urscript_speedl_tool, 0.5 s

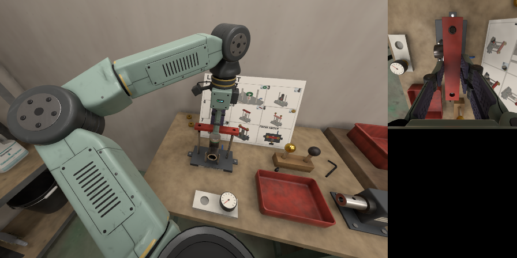R 78 301 358, 0 100 0, 20 0 98, 28. Base. Head 11 41. Camera 484, 0 66 75, 100 0 0

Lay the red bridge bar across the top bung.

speedl(in_tool([0.000, -0.001, 0.018, 0.00, 0.00, 0.00]), a=5)
rq_move(255)
set_base([0.000, 0.000, 0.000])
set_head([0.00, 0.00])
